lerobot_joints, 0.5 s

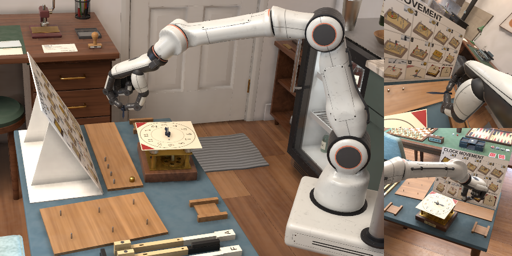R joints -3 14 93 -13 38 1, 737 58 118, 7 5 -100, 100 -6 6, 0, tips 25 50 154, 26 79 157, 9 64 89, -14 61 79, -31 60 72. Torso joints 345. Base. Camera 71 1614 913, 25 -86 -45, -95 -31 7
{"j1.pos": -3.4, "j2.pos": 13.6, "j3.pos": 93.0, "j4.pos": -13.5, "j5.pos": 37.9, "j6.pos": 0.6, "grip.pos": 0, "thumb_x.pos": 24.7, "thumb_y.pos": 49.7, "thumb_z.pos": 154.3, "index_x.pos": 26.1, "index_y.pos": 79.2, "index_z.pos": 156.8, "middle_x.pos": 8.9, "middle_y.pos": 63.7, "middle_z.pos": 89.3, "ring_x.pos": -14.2, "ring_y.pos": 61.2, "ring_z.pos": 79.4, "little_x.pos": -31.1, "little_y.pos": 59.7, "little_z.pos": 72.2, "t1.pos": 344.7, "forward.pos": 0.0, "left.pos": 0.0, "turn_left.pos": 0.0}

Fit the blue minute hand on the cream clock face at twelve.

{"j1.pos": -12.0, "j2.pos": 9.0, "j3.pos": 97.0, "j4.pos": -44.8, "j5.pos": 50.5, "j6.pos": 42.4, "grip.pos": 0, "thumb_x.pos": 25.7, "thumb_y.pos": 56.7, "thumb_z.pos": 151.2, "index_x.pos": 27.3, "index_y.pos": 72.4, "index_z.pos": 153.5, "middle_x.pos": 8.9, "middle_y.pos": 63.4, "middle_z.pos": 89.2, "ring_x.pos": -14.6, "ring_y.pos": 61.0, "ring_z.pos": 79.4, "little_x.pos": -30.3, "little_y.pos": 59.4, "little_z.pos": 72.7, "t1.pos": 344.7, "forward.pos": 0.0, "left.pos": 0.0, "turn_left.pos": 0.0}
